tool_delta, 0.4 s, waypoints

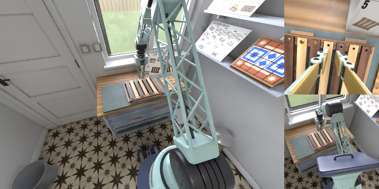R -9 641 865, 1 100 1, 95 -1 32, 25. Camera 749, 0 74 68, 100 0 0

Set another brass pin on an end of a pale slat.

R433627499500499500500
